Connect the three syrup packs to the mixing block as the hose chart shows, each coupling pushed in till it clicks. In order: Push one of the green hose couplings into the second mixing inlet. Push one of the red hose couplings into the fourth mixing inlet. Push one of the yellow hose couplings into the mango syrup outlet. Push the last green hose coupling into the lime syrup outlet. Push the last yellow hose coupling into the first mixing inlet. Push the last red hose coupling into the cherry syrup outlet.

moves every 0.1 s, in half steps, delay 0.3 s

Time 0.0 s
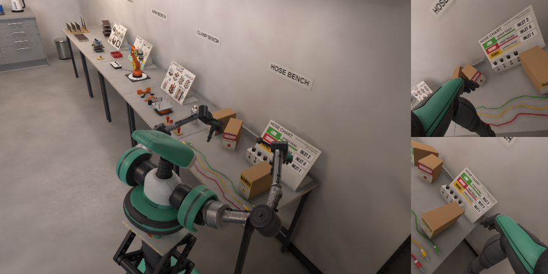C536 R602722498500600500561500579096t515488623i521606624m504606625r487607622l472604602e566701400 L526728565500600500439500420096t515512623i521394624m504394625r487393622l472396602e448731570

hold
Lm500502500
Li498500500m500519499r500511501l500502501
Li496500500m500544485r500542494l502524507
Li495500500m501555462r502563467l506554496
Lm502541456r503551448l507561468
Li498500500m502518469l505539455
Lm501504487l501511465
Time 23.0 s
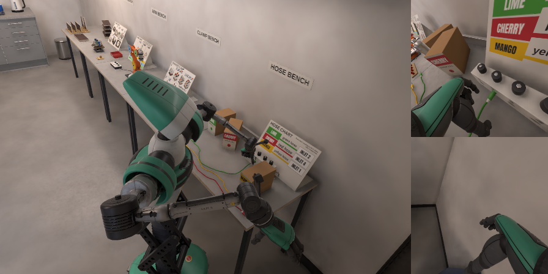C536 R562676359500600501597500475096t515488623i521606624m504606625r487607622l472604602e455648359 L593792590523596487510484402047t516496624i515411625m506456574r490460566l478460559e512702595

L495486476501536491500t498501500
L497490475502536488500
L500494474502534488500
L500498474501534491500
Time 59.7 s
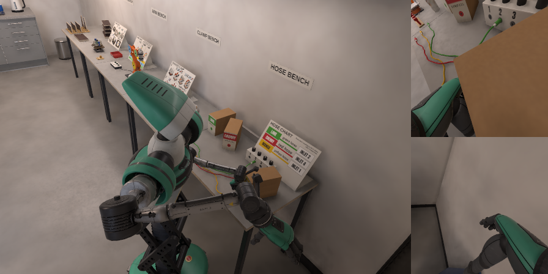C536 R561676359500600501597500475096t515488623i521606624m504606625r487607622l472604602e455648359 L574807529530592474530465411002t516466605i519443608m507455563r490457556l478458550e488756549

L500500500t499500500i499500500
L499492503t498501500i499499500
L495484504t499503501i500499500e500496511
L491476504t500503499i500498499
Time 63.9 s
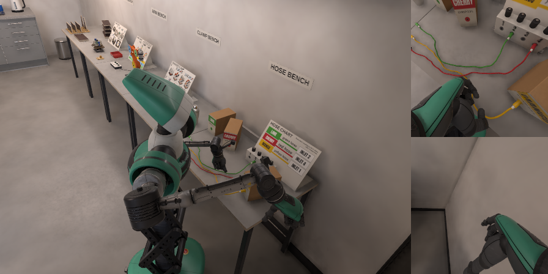C536 R575676386500600501599500490072t515488623i515605624m506543574r490540566l478539560e468648368 L545781548536578449509443419014t517473607i517433608m507456574r490460566l478461559e450747570

B478536581
B477537583
B477537583
B478537582
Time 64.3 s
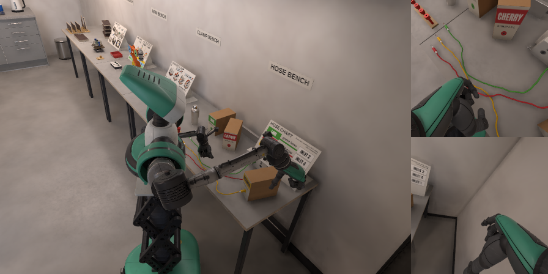C536 R587676426499600500599501511072t515488623i515605624m506543574r490540566l478539560e486648385 L522781578546578458526443422014t517473607i517433608m507456574r490460566l478461559e426747579

B479536579
B480534574
B481531569
B484528562
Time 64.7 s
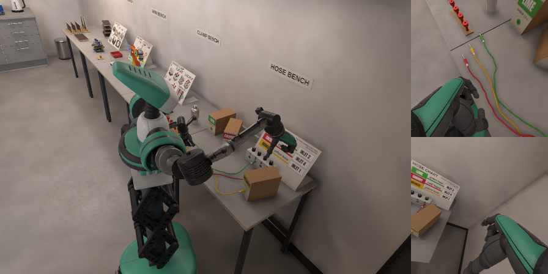C536 R589676473500600500594500535072t515488623i515605624m506543574r490540566l478539560e501648409 L490781605555578470544442431014t517473607i517433608m507456574r490460566l478461559e397747583

B486524554
B488520545
B491516536
B494512525
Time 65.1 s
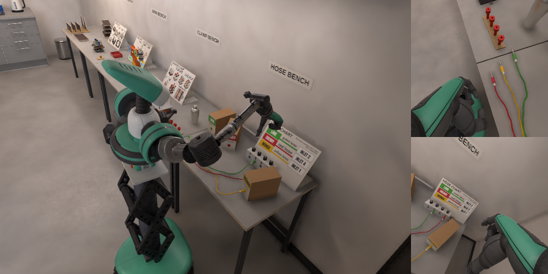C536 R583676511500600500585500552072t515488623i515605624m506543574r490540566l478539560e509648431 L460781621560578482556442441014t517473607i517433608m507456574r490460566l478461559e372747581

B497507514
B499503507
B502504509
B505508518
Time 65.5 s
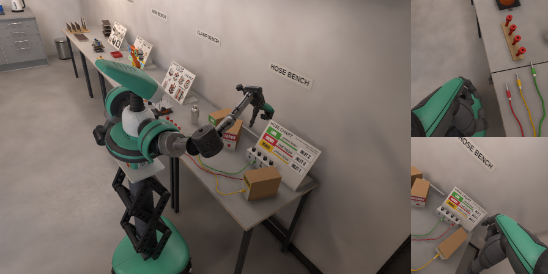C536 R577676528500600500580500560072t515488623i515605624m506543574r490540566l478539560e512648444 L445781626562578487562442446014t517473607i517433608m507456574r490460566l478461559e359747577

B508513529
B511518539
B513523548
B515527557
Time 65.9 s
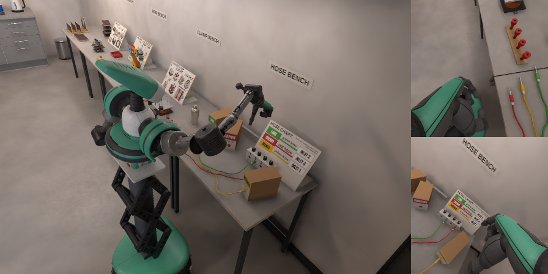C536 R577676535499600501577500563072t515488623i515605624m506543574r490540566l478539560e514648449 L441781628562578490564443449014t517473607i517433608m507456574r490460566l478461559e356747577

B516531565
B517534572
B518536577
B519537580
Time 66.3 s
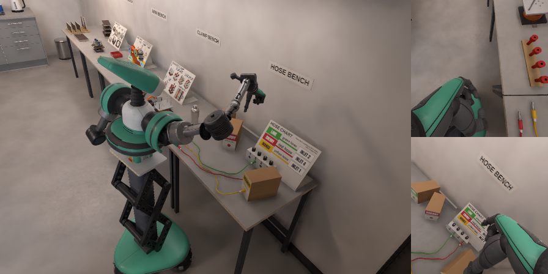C536 R572676570499600500567500574072t515488623i515605624m506543574r490540566l478539560e522648471 L423781641563578499571443459014t517473607i517433608m507456574r490460566l478461559e349747577

B520539582
B520539583
B520539582
B519537580
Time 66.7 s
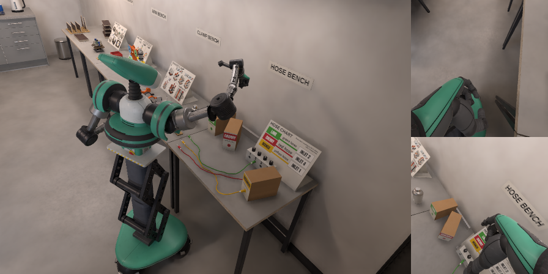C536 R552676624499600500546500589072t515488623i515605624m506543574r490540566l478539560e528648520 L390781655561578515579443478014t517473607i517433608m507456574r490460566l478461559e333747574

B518536576
B517533570
B516530563
B514526556
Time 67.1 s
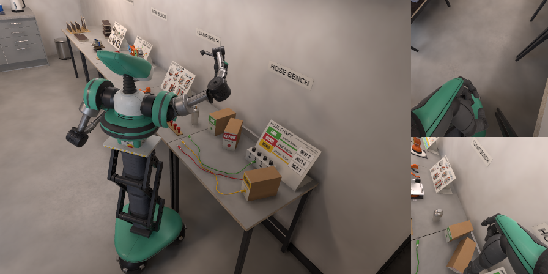C536 R526676663500600500527501596072t515488623i515605624m506543574r490540566l478539560e526648552 L361781660556578527582443495014t517473607i517433608m507456574r490460566l478461559e323747569

B512522547
B510517537
B507512527
B504507517
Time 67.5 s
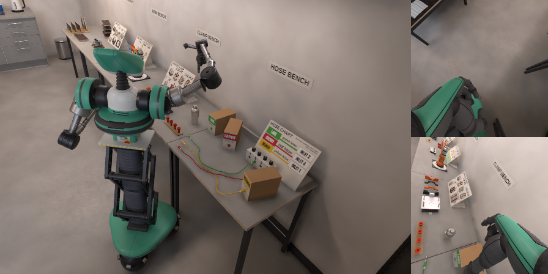C536 R497676692500600499509501600072t515488623i515605624m506543574r490540566l478539560e516648583 L336781659551578537581442510014t517473607i517433608m507456574r490460566l478461559e314747563

hold
hold
hold
hold
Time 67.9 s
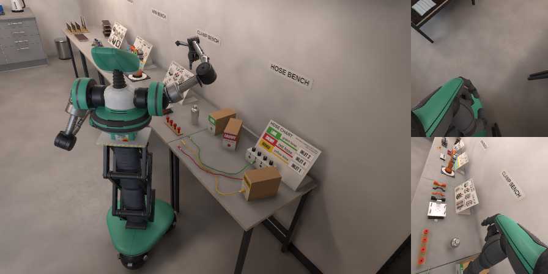C536 R485676701500600500502500600072t515488623i515605624m506543574r490540566l478539560e510647597 L326781658548578540580442515014t517473607i517433608m507456574r490460566l478461559e311747559

hold
hold
hold
hold
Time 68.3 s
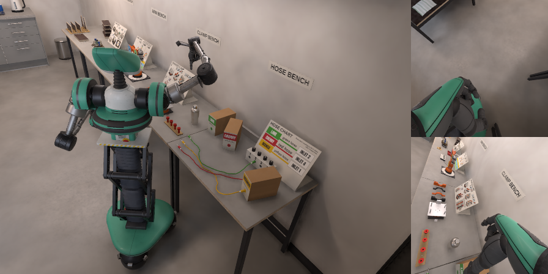C536 R486676701499600500502500600072t515488623i515605624m506543574r490540566l478539560e510648597 L327781657548578540580443515014t517473607i517433608m507456574r490460566l478461559e311747559

hold
hold
hold
hold
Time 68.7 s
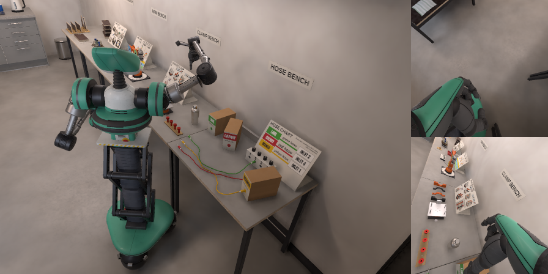C536 R486676701500600500502500600072t515488623i515605624m506543574r490540566l478539560e510648597 L327781658548578540580443515014t517473607i517433608m507456574r490460566l478461559e311747559

hold
hold
hold
hold
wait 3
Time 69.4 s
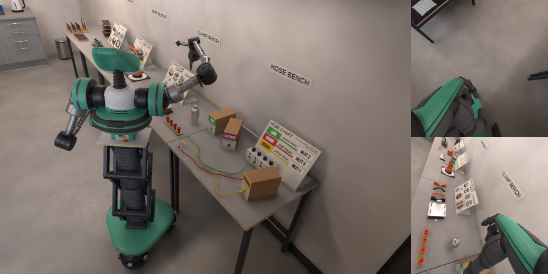C536 R486676701500600500502500600072t515488623i515605624m506543574r490540566l478539560e510648597 L327781658548578540580443515014t517473607i517433608m507456574r490460566l478461559e311747559

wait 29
R502520495501508502500t500502501i500494502
R502546488501516504500t500507502i500487502
R505574481501524504500t500512501i500484498
R505594476503528503500t500513501i500488496
R504606473504528505500i500491489
R503608471502526506500i501489485
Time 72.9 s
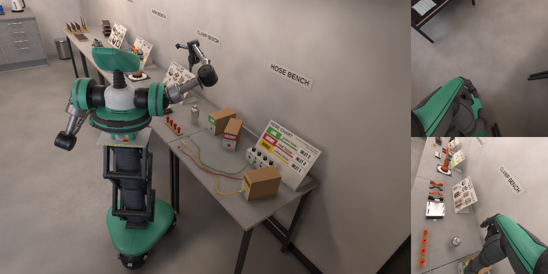C536 R486682699498600501510500599063t515492624i515595626m506543574r490540566l478539560e512650596 L327781658548578540580443515014t517473607i517433608m507456574r490460566l478461559e311747559

R503606471501526504500t500502496i501490487
R502606473501524504500t500506492i501490493e521576487
R500604474501522504500t500511483i501491498e510540483
R502604473501522504500t501511485i501495500e501500482
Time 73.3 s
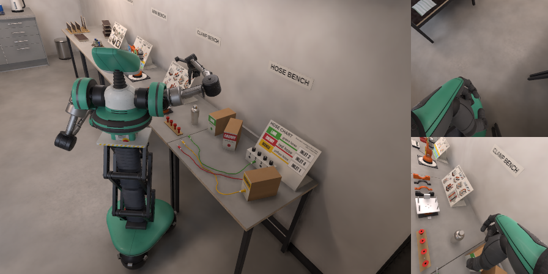C536 R487704694495600504530498595043t515503625i516579612m506543574r490540566l478539560e518662591 L327781657548578540580443515014t517473607i517433608m507456574r490460566l478461559e311747559

R505606470501524502500t501510489i501495500
R502606469501522504500t501510496
R501608471501522504500i500498500
R504608473503522503500t500502499i501495498m500500499r500500499l501501499
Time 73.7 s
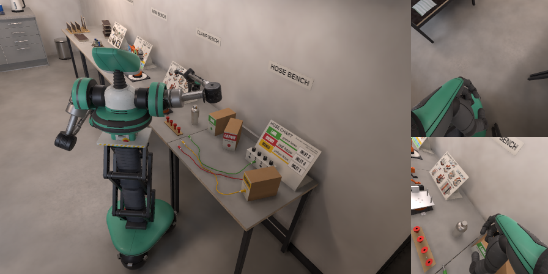C536 R488729688493600507547498588024t516517608i517569608m506543574r490540566l478539560e520670587 L327781658548578540580443515014t517473607i517433608m507456574r490460566l478461559e311747559

R505608474503522503500t500498500i499500500m501500500r500501500l500501500
R503606475501522504500t501502500i500501500r500500501
R503606475501522504500m500500501r500500501
R503606475503522503500i500500501
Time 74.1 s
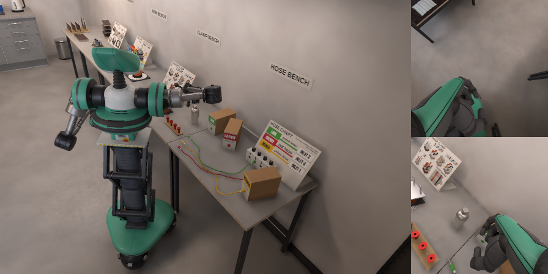C536 R488749682491599510559497581016t517523606i518565607m506543574r490540565l479539559e521674588 L327781658548578540580443515014t517473607i517433608m507456574r490460566l478461559e311747559

R503608475503522503500t500505498i501494498m500500498r500500498l501500498
R503608475501522504500t500501500i499500500m500501500r500500499l501500500
R503606475501522504500i500501500
R504604477503524503500m500500501r500500501
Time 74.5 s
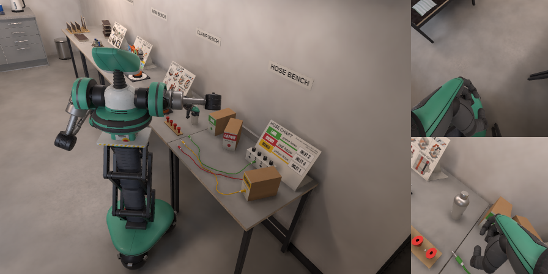C536 R489772677490599513571498570014t518526606i518567608m506543574r490540566l478539560e522687590 L327781658548578540580443515014t517473607i517433608m507456574r490460566l478461559e311747559

R504598479503522503500
R501586482503520503500
R501566487501516504500
R501546491501512502500
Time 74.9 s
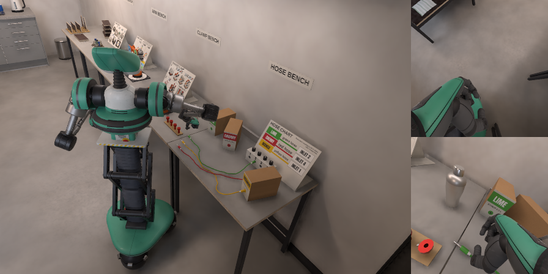C536 R489794673489598516582499558013t518527606i518567608m506544574r490540566l479539560e519705590 L327781658548578540580443515014t517473607i517433608m507456574r490460566l478461559e311747559

R500522496
hold
hold
hold
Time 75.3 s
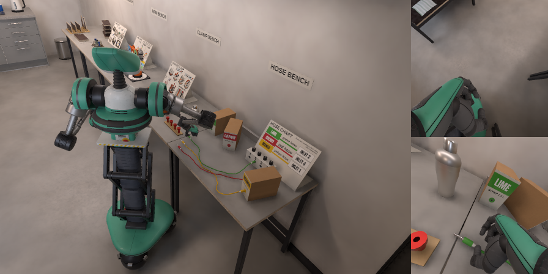C536 R490807670489598518587501549013t517527606i518567608m506544574r490540566l479539560e515716588 L327781658548578540580443515014t517473607i517433608m507456574r490460566l478461559e311747559

hold
hold
R501498502
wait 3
R495512509500504500500
R491526515
R493530514500504500500
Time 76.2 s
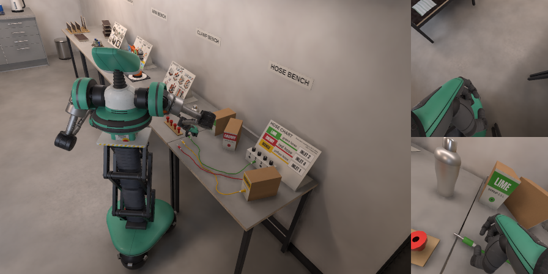C536 R490807670489598518587500549013t517527606i518567608m506544574r490540566l479539560e514717588 L327781658548578540580443515014t517473607i517433608m507456574r490460566l478461559e311747559

R496526510
R496524506502502499500
R496522501
R497514499
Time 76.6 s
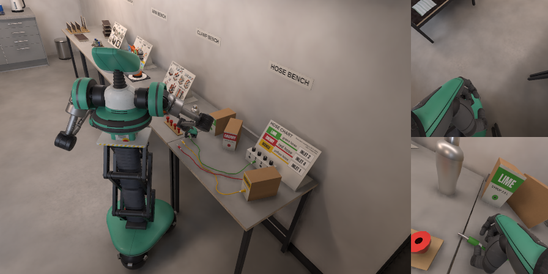C536 R489812673490598518589501546013t517527606i518567608m506544574r490540566l479539560e511722589 L327781658548578540580443515014t517473607i517433608m507456574r490460566l478461559e311747559

R500504500
hold
Rt500503500i500497500
Rt500505500i500495500
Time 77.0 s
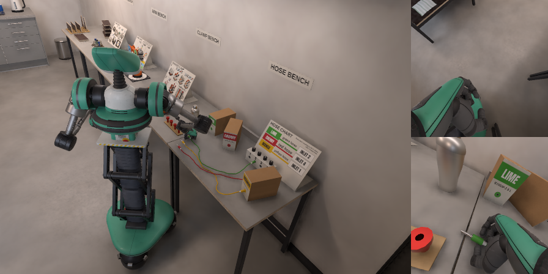C536 R488815673490598519589500546013t517527606i518567608m506544574r490540566l479539560e509726590 L327781657548578540580443515014t517473607i517433608m507456574r490460566l478461559e311747559

hold
Rt500503500i501495500
Rt500502500i501495500
Rt500502500i501495500
Rt500501500i499500500
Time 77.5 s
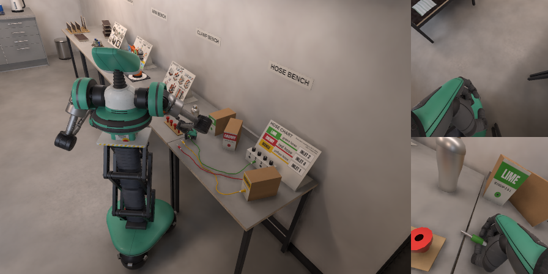C536 R488815673490598519589500546008t518531606i518563608m506543574r490540566l479539560e509726590 L327781658548578540580443515014t517473607i517433608m507456574r490460566l478461559e311747559

Rt501504497i501495497m500500499r500500499l500500499
Rt501511494i502489493m500500497r500500497l500500497
Rt502515492i503485491
Rm500500497r500500497l501500497
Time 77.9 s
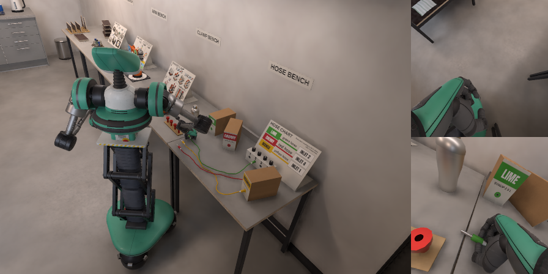C536 R488815673490598519589500546004t517532607i518559608m506543574r490540566l479539560e509726590 L327781658548578540580443515014t517473607i517433608m507456574r490460566l478461559e311747559

Rt501515492i503485491m500500497r500500497l501500498
R500498500m500500497r500500497l501500498
R500490500t501515492i502484491m500500497r500500497l500500498
R500480500i503484491m500500497r500500497l500500498
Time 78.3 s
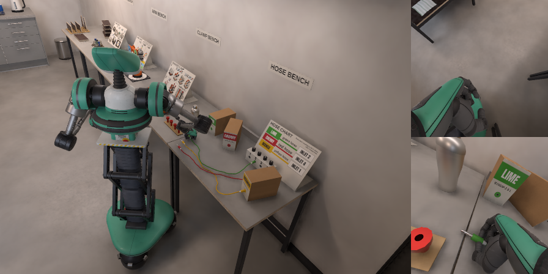C536 R488815673490598519589500546002t518534605i519558607m507544571r490540563l479540556e509726590 L327781658548578540580443515014t517473607i517433608m507456574r490460566l478461559e311747559

R500470500
R502464499m500500497r500501498l500501498
R500474500
hold
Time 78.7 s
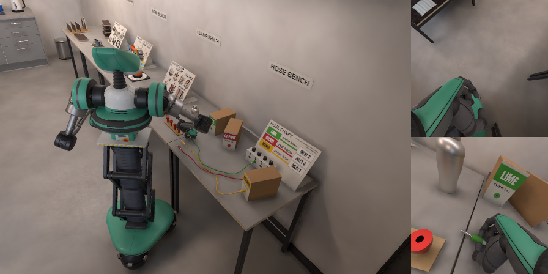C536 R488813673490598519589500546001t518534606i519557608m507544567r491540559l479540554e510725589 L327781658548578540580443515014t517473607i517433608m507456574r490460566l478461559e311747559

Rm500501498r499501499l500501499
R500500500
hold
Ri504484490r500501499l500501499
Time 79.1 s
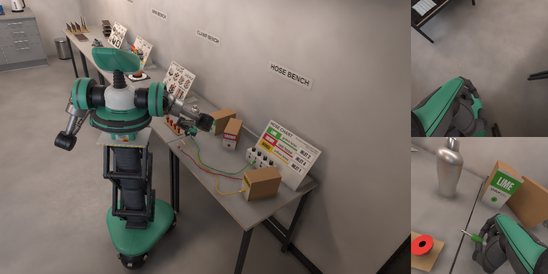C536 R488808673490598519589500546002t518534606i518557608m507544563r490541557l479541552e512722589 L327781658548578540580443515014t517473607i517433608m507456574r490460566l478461559e311747559

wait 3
R504498500499510503500
R509498501500520504500
R512496504501530504500
R515496505501536504500
R518494508500540504500
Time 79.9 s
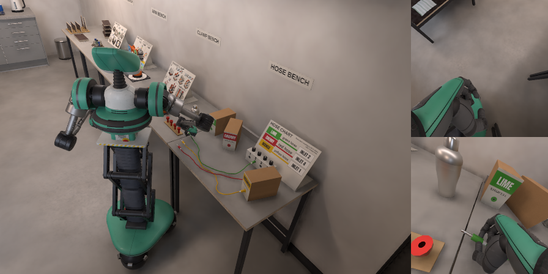C536 R488808673490598519590501544002t518534606i518557608m507545563r490542556l478542551e511722589 L327781658548578540580443515014t517473607i517433608m507456574r490460566l478461559e311747559

R520496507500540504500
R522496506500538504500
R525496507500538504500
R525496507500540506500
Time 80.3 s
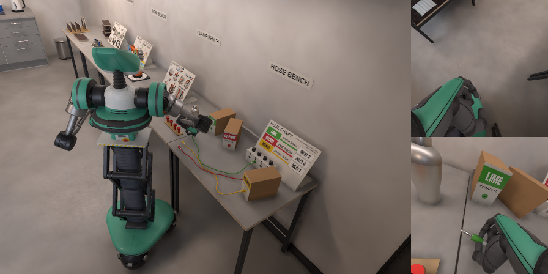C536 R492808674492597522598504520002t518534606i518557608m507545563r490542556l478542551e509726590 L327781658548578540580443515014t517473607i517433608m507456574r490460566l478461559e311747559

R523496508502540506500
R525498509501538504500
R525498509500538504500
R525498509500540504500
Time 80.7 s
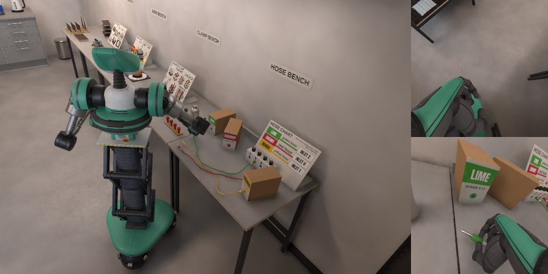C536 R497807676494597524599508492002t518534606i518557608m507545563r490542556l478542551e505731593 L327781658548578540580443515014t517473607i517433608m507456574r490460566l478461559e311747559

R526496511500540504500
R526498511500538504500
R526498511500538504500
R526498511501538504500e485506528
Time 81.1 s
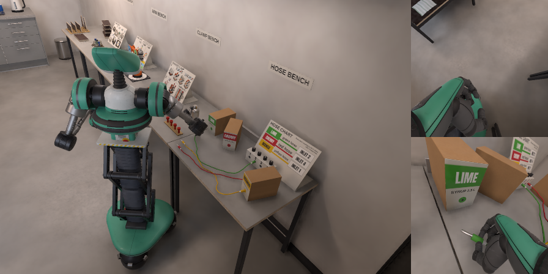C536 R502807678498597526593511464002t518534606i518557608m507545563r490542556l478542551e501735596 L327781658548578540580443515014t517473607i517433608m507456574r490460566l478461559e311747559

R525496509502538506500e488504529
R523496510500538504500e486504529
R521498509500536504500
R516498508501528504500
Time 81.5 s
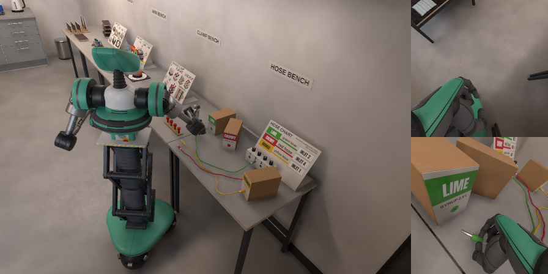C536 R508806680502597526579515440002t518534606i518557608m507545563r490542556l478542551e497737601 L327781658548578540580443515014t517473607i517433608m507456574r490460566l478461559e311747559

R511498506501520502500t501515493i504484489r500501500
R505498502501512502500
R503498501500504500500
hold
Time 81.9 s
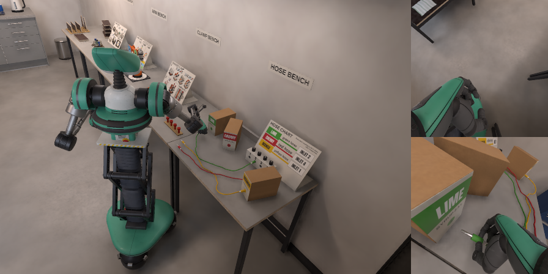C536 R512806682505596526561517423002t518534606i518557608m507545563r490542556l478542551e495738607 L327781658548578540580443515014t517473607i517433608m507456574r490460566l478461559e311747559

R500500500
hold
R500500500
R509500505
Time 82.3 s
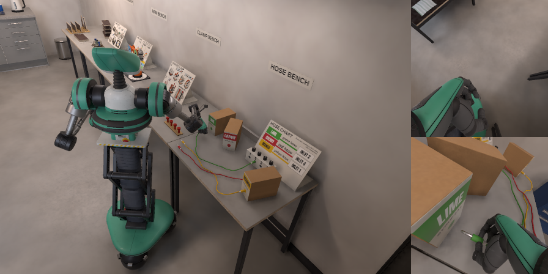C536 R513806682506597525557518420002t517534606i518557608m507545563r490543556l478542551e494738608 L327781658548578540580443515014t517473607i517433608m507456574r490460566l478461559e311747559

R517500510500502500500
R520502513502504499500
R520502511
R516500508
R512498508
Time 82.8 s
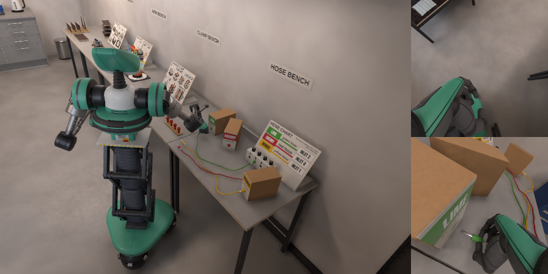C536 R515806683506597525556518419002t517534606i518557608m507545563r490543556l478542551e494738610 L327781657548578540580443515014t517473607i517433608m507456574r490460566l478461559e311747559

R509498507
R507500506
R509500505
R509500505
